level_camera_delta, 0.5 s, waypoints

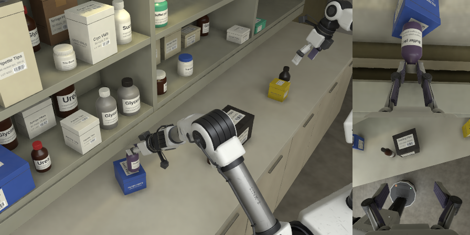R 475 615 1221, -30 93 19, 76 12 64, 96. L -159 910 1054, -63 62 47, -59 0 -81, 25. Camera 1109, 0 58 81, 100 -1 0

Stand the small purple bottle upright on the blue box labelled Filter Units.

R500500500 L493500507501501500475
